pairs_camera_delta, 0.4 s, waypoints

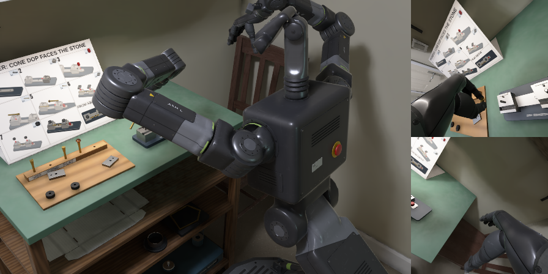R 133 -325 1503, -2 83 55, -72 -39 57, 96, tips 15 -12 123, 21 106 124, 4 106 125, -13 107 122, -28 104 102. L -222 -72 1360, -16 92 37, 90 29 -33, 0, tips 16 -36 124, 16 -54 126, 6 -45 63, -10 -43 56, -22 -42 51. Camera 810, 2 -83 -55

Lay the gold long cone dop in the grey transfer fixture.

R: position x=+1 y=+0 z=+1 rotation rx=+0.0 ry=+0.0 rz=+0.1 | L: position x=+54 y=+11 z=+49 rotation rx=-16.0 ry=+9.4 rz=+15.9 grip=+1 thumb thumb_x=+1 thumb_y=-12 thumb_z=-4 index index_x=+2 index_y=+13 index_z=-4 middle middle_x=+0 middle_y=+0 middle_z=+0 ring ring_x=+0 ring_y=+0 ring_z=+0 little little_x=+0 little_y=+0 little_z=+0
